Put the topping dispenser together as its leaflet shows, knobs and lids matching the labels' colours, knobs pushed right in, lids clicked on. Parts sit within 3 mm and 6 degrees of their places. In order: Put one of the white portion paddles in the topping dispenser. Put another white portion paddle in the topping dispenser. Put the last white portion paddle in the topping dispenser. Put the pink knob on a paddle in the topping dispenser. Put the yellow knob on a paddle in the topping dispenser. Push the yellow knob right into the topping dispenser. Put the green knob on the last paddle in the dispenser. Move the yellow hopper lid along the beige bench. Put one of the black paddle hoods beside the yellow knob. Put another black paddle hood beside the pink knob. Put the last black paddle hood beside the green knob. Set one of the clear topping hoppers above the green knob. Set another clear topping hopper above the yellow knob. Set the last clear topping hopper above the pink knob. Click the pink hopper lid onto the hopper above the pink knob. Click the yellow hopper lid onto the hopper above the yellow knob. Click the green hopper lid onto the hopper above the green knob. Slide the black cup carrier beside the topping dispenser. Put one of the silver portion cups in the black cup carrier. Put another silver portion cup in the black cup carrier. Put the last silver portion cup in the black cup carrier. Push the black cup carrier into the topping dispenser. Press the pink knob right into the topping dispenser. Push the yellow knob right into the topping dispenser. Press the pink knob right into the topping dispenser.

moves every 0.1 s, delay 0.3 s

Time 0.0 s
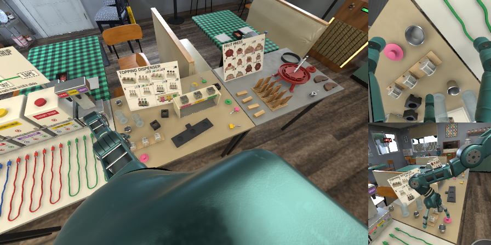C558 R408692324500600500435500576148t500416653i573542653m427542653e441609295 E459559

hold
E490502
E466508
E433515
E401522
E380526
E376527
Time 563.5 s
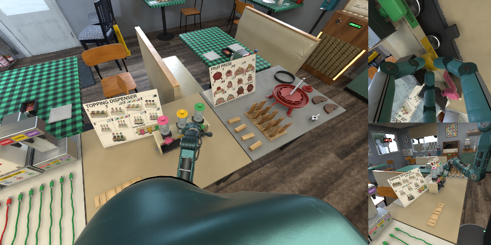C554 R503672355479587545441525423018t500482652i515508652m485509652e495647253 E475555

R500501500
hold
R500501501
R499501501
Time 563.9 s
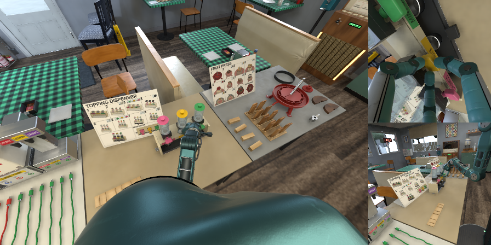C554 R503672355479587545441525423019t500482652i515509653m485509652e495647254 E475555

hold
R500501500
hold
hold
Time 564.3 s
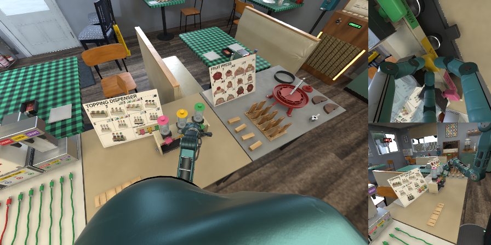C554 R503672355479587545441525423019t500482652i515509653m485509652e495647254 E475555

hold
R501500500
R501499500
R500498500
R500497500
R500497499
R500497498
R500498497
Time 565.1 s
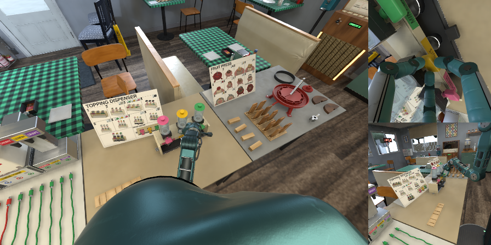C554 R503672355479587545441525423019t500482652i515509653m484509652e496647254 E475555

R500498496
R500498496
R501498497
R501499497
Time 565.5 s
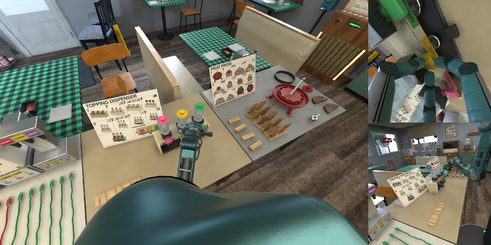C554 R503671354479587545441525423019t500482652i515509653m484509652e495647253 E475555

R500501498
R499502500
hold
R499501501
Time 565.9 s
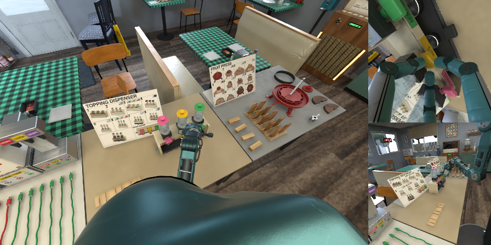C554 R504670353479587545441525423019t500482652i515509653m484509652e495647252 E475555

R500501500
hold
hold
hold
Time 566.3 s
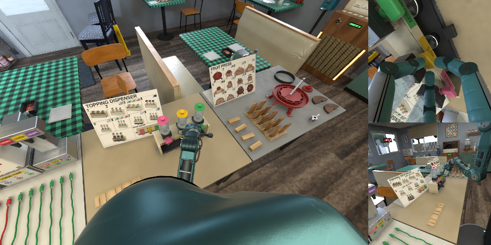C554 R503671353479587545441525423019t500482652i515509653m484509652e495647252 E475555

Rt500502499i498499499m502499499
Rt500505498i493496497m506496497
Rt500501499i498499499m502499499
Rt500503499i495497498m504498498
Rt500505498i494496497m506496497
Rt500507497i492495496m508495496
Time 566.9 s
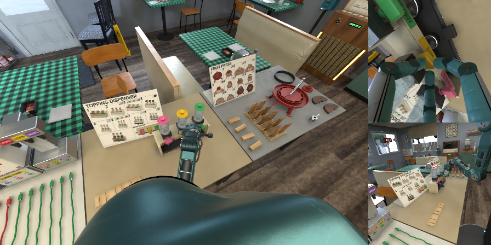C554 R503671353479587545441525423012t500485651i512507651m487507651e495647252 E475555

hold
Rt500493503i509505504m492505504
Ri509505504
hold
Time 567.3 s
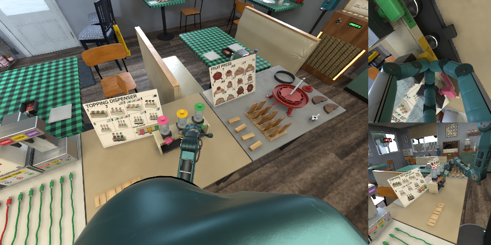C554 R503671353479587545441525423001t500490649i507504649m493504649e495647252 E475555

Rt500497501
hold
hold
hold
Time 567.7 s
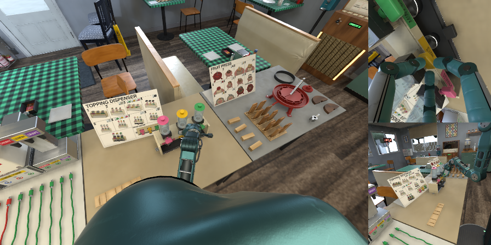C554 R503671353479587545441525423018t500483652i515509652m485509652e495647252 E475555

R500501501
hold
R501501501
R501501501
R501502501
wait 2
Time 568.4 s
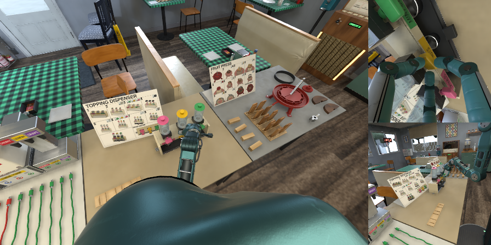C554 R504671353479587545441525423019t500482652i515509653m484509653e495647252 E475555

R500501500
hold
R500501500
R500501500
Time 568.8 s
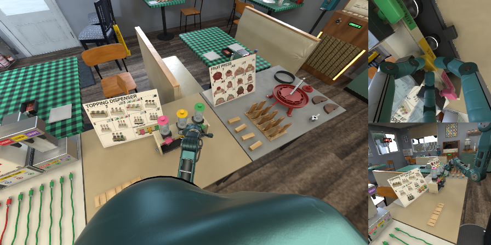C554 R504672353479587545441525423019t500482652i515509653m484509653e495647252 E475555

hold
R500501501
hold
hold
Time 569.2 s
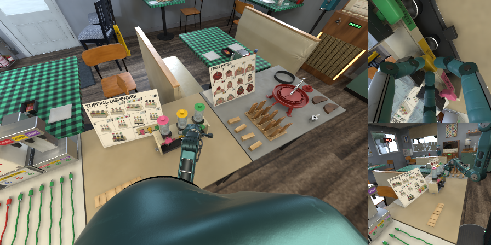C554 R504672353479587545441525423019t500482652i515509653m484509653e495647252 E475555

R500501501
R500502501
R501502501
R501502501
hold
Rt500499501
hold
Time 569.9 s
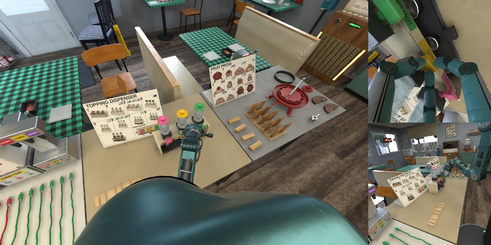C554 R504673354478586545441525423019t500482652i515509653m484509653e495647253 E475555

Rm501500500
hold
R500501501t500498500
R500500500
R500499501
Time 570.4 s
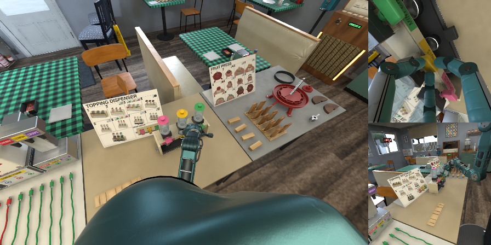C554 R504673354478586545441525423019t500482653i515509653m484509653e495647253 E475555

hold
R501498501
R501497500t500501500
R500497499
R499498499
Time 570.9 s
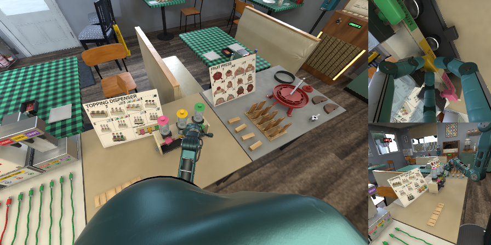C554 R504672354478587545441525423020t500481653i515509653m485509653e495647253 E475555

R498498499
hold
R498500499
R498501500
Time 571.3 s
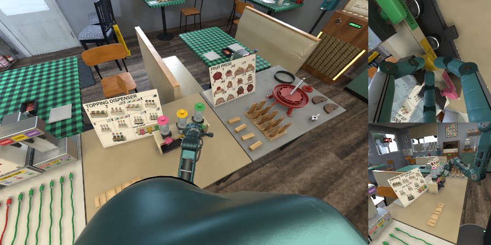C554 R504671354479587545441525423019t500482653i515509653m485509653e495647253 E475555

R498501500
R499501499
hold
hold
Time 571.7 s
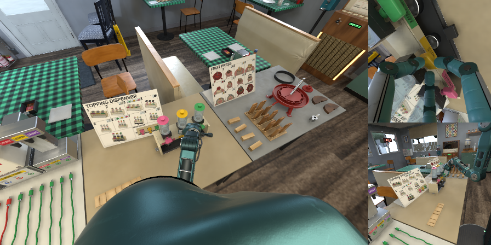C554 R503671354479587545441525423019t500482653i515509653m485509653e495647253 E475555

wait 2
R500501501
hold
R499501501
R499501500
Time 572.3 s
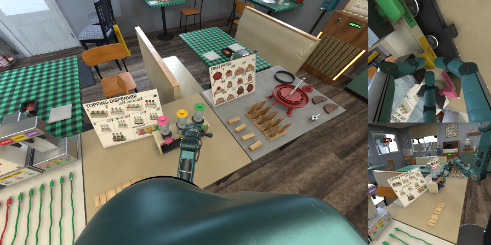C554 R503671353479587545441525423019t500482653i515509653m485509653e495647252 E475555

R499501500
hold
R499501500
R499502500
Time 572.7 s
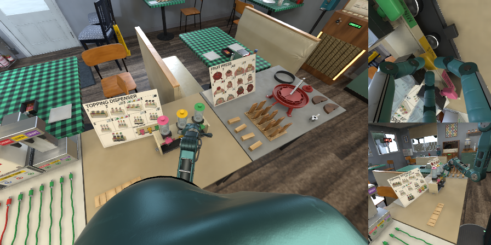C554 R503672354479587545441525423019t500482653i515509653m485509653e495647252 E475555

hold
hold
R500502500
Rm499500500
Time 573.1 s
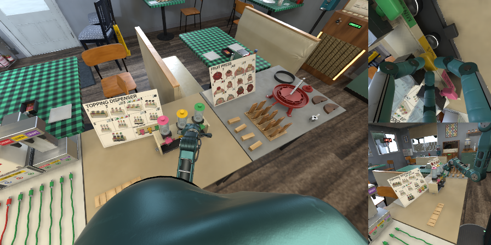C554 R502672354479586545441525423019t500482653i515509653m485509652e495647252 E475555

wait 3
R501501499
hold
R500500499
hold
hold
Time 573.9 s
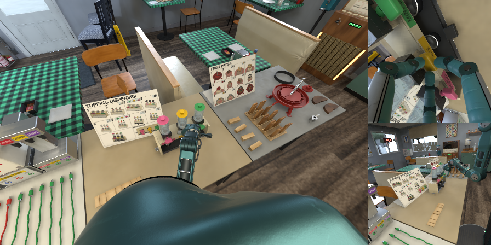C554 R503672353479587545441525423020t500482653i515509653m484509652e495647252 E475555

hold
Rt500501500
R500500499
R499500499
R499501500
R499501500
R499501500t500499500
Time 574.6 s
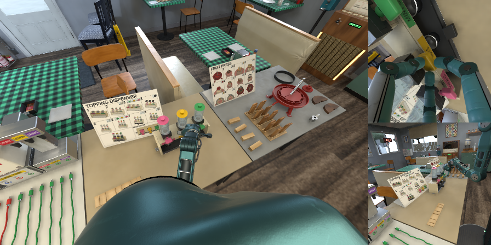C554 R503672353479587545441525423019t500482653i515509653m484509652e495647252 E475555

R499501499
hold
hold
Rm501500500
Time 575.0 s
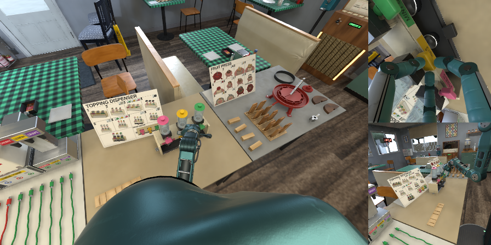C554 R502673353479587545441525423020t500482653i515509653m484509652e495647251 E475555

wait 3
R500499501
hold
R501498501
hold
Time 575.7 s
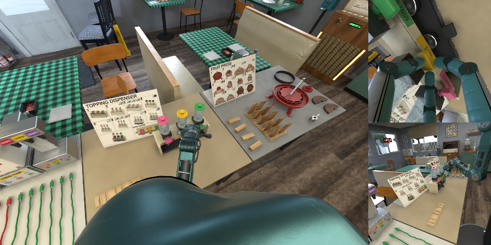C554 R502673353479587545441525423020t500481653i515509653m484509653e495647251 E475555

R501498500
R501499500
R501500500
hold
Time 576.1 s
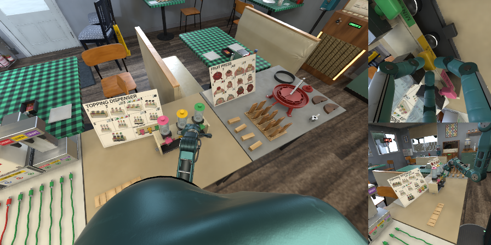C554 R502672353478587545441525423019t500481653i515509653m485509652e495647252 E475555

R500501501
hold
R500501500
hold
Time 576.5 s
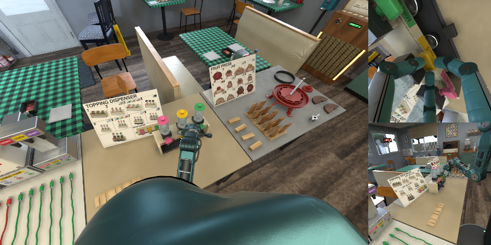C554 R503672353479587545441525423019t500481653i515509653m485509652e495647252 E475555

R500502500
hold
hold
hold
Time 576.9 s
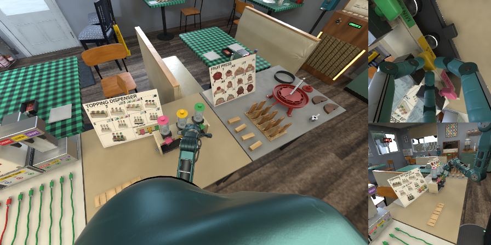C554 R503672353479587545441525423019t500481653i515509653m485509652e495647252 E475555

hold
Rt500501500
R500500500
R500499500
R500499501
hold
R500499500
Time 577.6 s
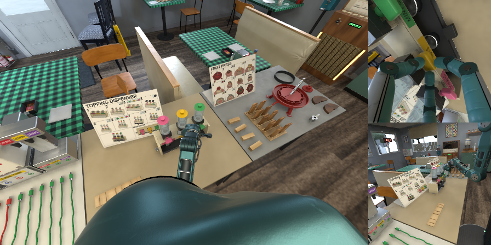C554 R503672353479587545441525423019t500482653i515509653m484509652e495647252 E475555

R500498500
R500498500
R500498500
R500497500
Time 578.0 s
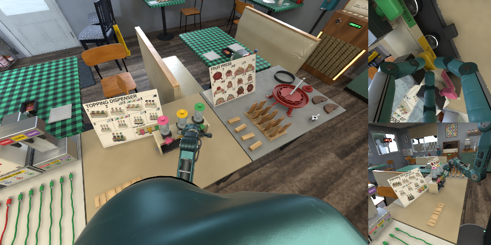C554 R503672353479587545441525423019t500482653i515509653m485509652e495647252 E475555

R501497500
R501497500
R500497500
R500497500
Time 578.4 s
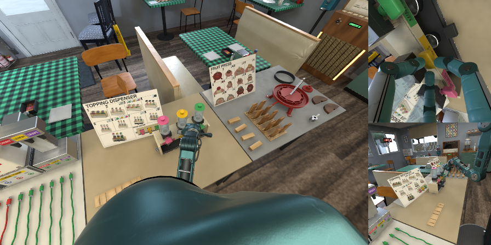C554 R503671353479587545441525423019t500482653i515509653m485509652e495647252 E475555

hold
hold
hold
R500499498
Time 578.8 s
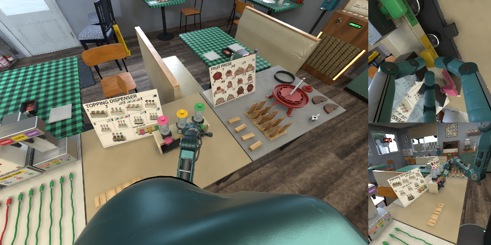C554 R503670353479587545441525423019t500482653i515509653m485509652e495647253 E475555

R499497496
R498496494
R496495493
R492495491
R486496488
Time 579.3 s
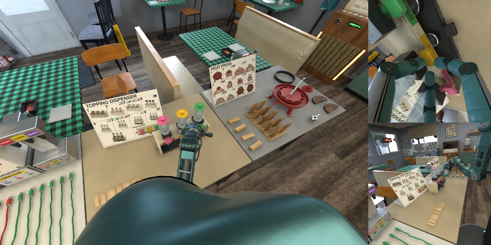C554 R503669352479587545441525423019t500482653i515509653m485509652e495647252 E475555

R480497487
R477498486
R477500488
R478502491
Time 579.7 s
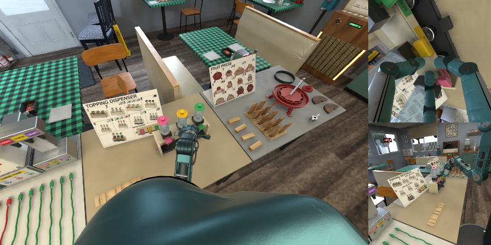C554 R498667348479587545441525423019t500482653i515509653m485509652e495648249 E475555

R479502493
R479502494
R480503495
R483504496
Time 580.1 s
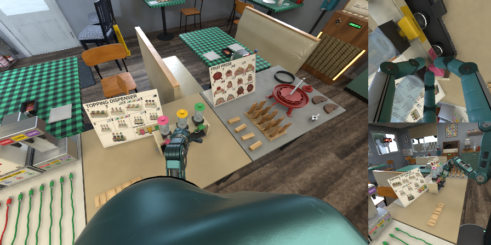C554 R489667343479587545441526424019t500482653i515509653m485509652e495648244 E475555

R489504498
R494503500
R497503501
R498503501
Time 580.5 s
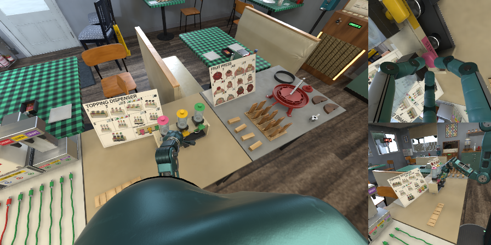C554 R481669341479587545441526423019t500482653i515509653m485509652e495647242 E475555

R498503501
R498502501
R498501501
R499501501
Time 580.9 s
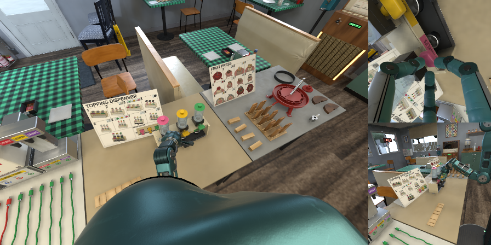C554 R479670341479587545441525423019t500482653i515509653m485509652e495647242 E475555

hold
hold
hold
hold
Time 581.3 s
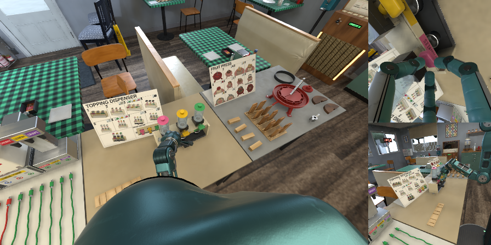C554 R479671342479587545441525423019t500482653i515509653m485509652e495647242 E475555

R499501500
hold
R499502500
R499502500
hold
R500501500
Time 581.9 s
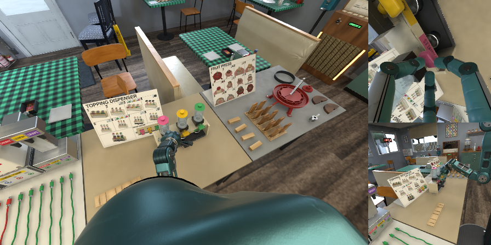C554 R479671342479587545441525423019t500482653i515509653m485509652e495647242 E475555

hold
R500501500
R500501500
R500502500
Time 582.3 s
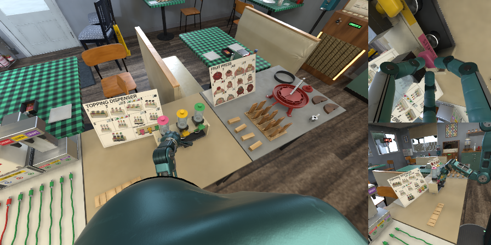C554 R478671342479587545441525423019t500482653i515509653m485509652e495647242 E475555

hold
R500501499
R500501499
R499501500
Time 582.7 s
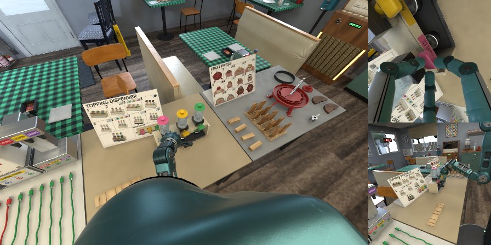C554 R478672342479587545441525423019t500482653i515509653m485509652e495647242 E475555

hold
hold
hold
hold
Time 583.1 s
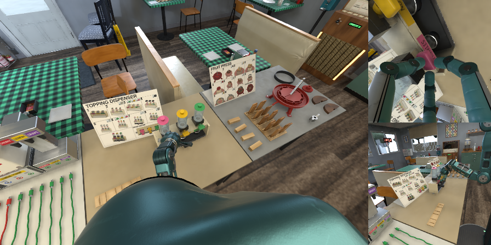C554 R478672342479587545441525423019t500482653i515509653m485509652e495647242 E475555

R501500500
R501499500
R501499500
R501499500
R500499501
R500499501
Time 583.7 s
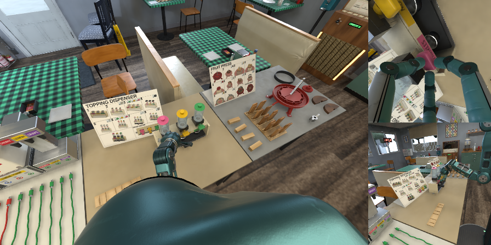C554 R478672342479587545441525423019t500482653i515509653m485509652e495647242 E475555

hold
R501500500
hold
R501501500
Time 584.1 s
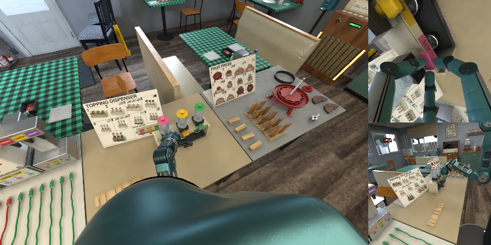C554 R478672342479587545441525423019t500482653i515509653m485509652e495647242 E475555

hold
R500501500
hold
R500501500
